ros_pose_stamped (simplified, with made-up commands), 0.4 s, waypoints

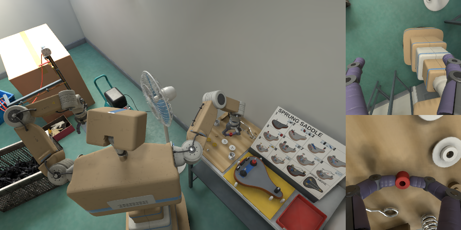R 318 -605 14, 0 1 -100, -5 100 1, 17, tips 0 -18 129, 0 15 130. L 331 238 264, 0 0 -100, 0 -100 0, 126, tips 0 75 146, 0 -74 147. Base. Camera -414 -197 1203, 63 -3 -77, -13 -99 -7
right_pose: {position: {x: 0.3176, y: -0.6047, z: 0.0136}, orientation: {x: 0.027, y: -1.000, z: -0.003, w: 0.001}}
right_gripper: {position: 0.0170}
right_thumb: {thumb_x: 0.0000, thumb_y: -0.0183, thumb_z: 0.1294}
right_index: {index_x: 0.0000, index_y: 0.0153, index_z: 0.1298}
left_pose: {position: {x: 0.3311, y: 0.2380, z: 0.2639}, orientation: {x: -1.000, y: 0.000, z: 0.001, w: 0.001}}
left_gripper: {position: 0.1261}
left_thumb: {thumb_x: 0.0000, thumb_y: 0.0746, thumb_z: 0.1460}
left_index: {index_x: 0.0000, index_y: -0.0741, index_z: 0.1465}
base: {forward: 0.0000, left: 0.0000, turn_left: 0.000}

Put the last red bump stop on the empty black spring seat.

right_pose: {position: {x: 0.3179, y: -0.6045, z: 0.0207}, orientation: {x: 0.027, y: -1.000, z: -0.003, w: 0.001}}
right_gripper: {position: 0.0013}
right_thumb: {thumb_x: 0.0000, thumb_y: -0.0131, thumb_z: 0.1274}
right_index: {index_x: 0.0000, index_y: 0.0094, index_z: 0.1274}
base: {forward: 0.0000, left: 0.0001, turn_left: 0.000}
